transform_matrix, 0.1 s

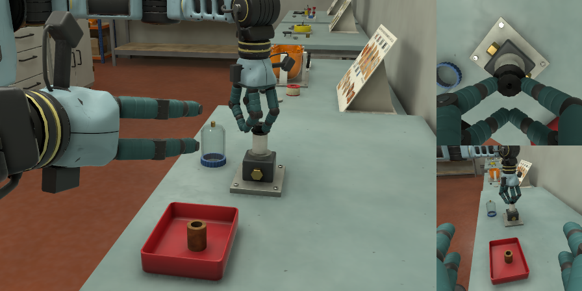R 573 -168 263, -2 97 -24, 100 2 -1, 112, tips 19 -66 131, 19 66 131, -19 66 131, -19 -66 131. L 564 262 125, 0 1 -100, 78 -62 -1, 19, tips 19 18 130, 19 -18 131, -19 -6 127, -19 6 126. Base. Camera 834 -560 410, -36 86 -35, 92 38 0
right matrix: 0.002 1.000 -0.025 0.573 0.237 0.023 0.971 -0.168 0.971 -0.008 -0.237 0.263; gripper: 0.112; thumb: 0.019 -0.066 0.131; index: 0.019 0.066 0.131; middle: -0.019 0.066 0.131; ring: -0.019 -0.066 0.131
left matrix: 0.620 0.785 -0.002 0.564 0.785 -0.620 0.007 0.262 0.005 -0.006 -1.000 0.125; gripper: 0.019; thumb: 0.019 0.018 0.130; index: 0.019 -0.018 0.131; middle: -0.019 -0.006 0.127; ring: -0.019 0.006 0.126
base: 0.000 0.000 0.000

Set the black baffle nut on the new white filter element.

right matrix: 0.004 1.000 -0.024 0.573 0.238 0.023 0.971 -0.168 0.971 -0.009 -0.238 0.264
left matrix: 0.958 0.287 -0.007 0.557 0.287 -0.958 0.007 0.272 -0.005 -0.008 -1.000 0.125; gripper: 0.004; thumb: 0.018 0.003 0.125; index: 0.019 0.003 0.122; middle: -0.019 0.001 0.124; ring: -0.019 -0.001 0.122
